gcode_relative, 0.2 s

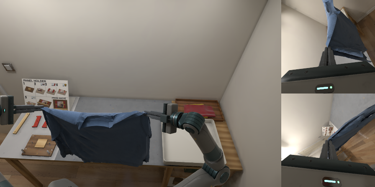R 500 -263 639, 53 70 -47, -67 1 -74, 4. L 504 278 638, 52 -71 -47, -66 0 -75, 2. Base. Camera -80 -245 1349, 71 2 -70, 5 -100 2

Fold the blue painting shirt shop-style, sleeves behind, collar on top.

T1 G91 G1 X-4.4 Y0.3 Z-10.2 A0.0 B0.0 C0.0 S0.0
T2 G91 G1 X-4.0 Y-1.5 Z-12.0 A0.0 B0.0 C0.0 S1.0
